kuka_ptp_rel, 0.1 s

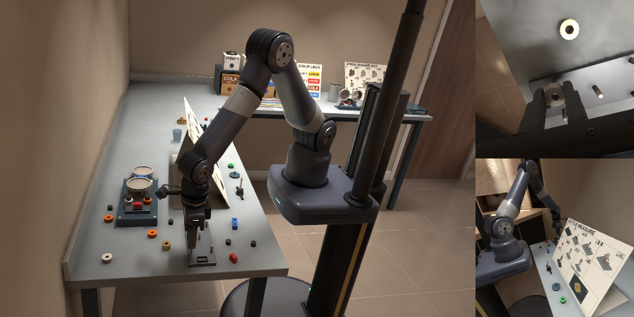R joints -30 51 88 0 42 30, 463 229 58, 0 0 -100, 0 -100 0, 25. Torso joints 593. Base. Camera 554 989 676, -22 -88 -43, -98 19 11

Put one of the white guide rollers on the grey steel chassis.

PTP_REL {A1 -0.01, A2 0.01, A3 0.09, A4 0.13, A5 -0.24, A6 -0.11}
GRIP(15.0)
